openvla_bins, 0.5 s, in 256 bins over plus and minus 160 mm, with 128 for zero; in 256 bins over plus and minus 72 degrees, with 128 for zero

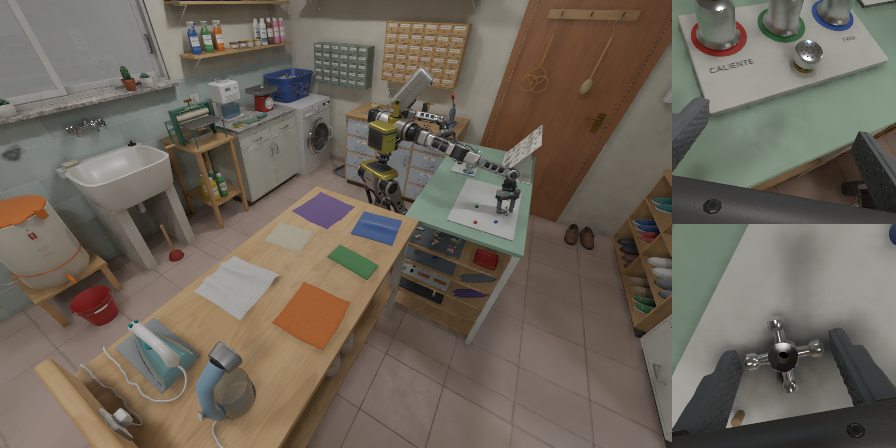R 948 -73 1573, 5 93 37, -98 11 -15, 68. L 867 -597 2104, 33 93 -15, -90 27 -34, 110. Base. Camera 1797, 1 -78 -63

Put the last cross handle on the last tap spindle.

128 130 130 128 128 128 143 128 128 128 128 128 128 255 128 128 128
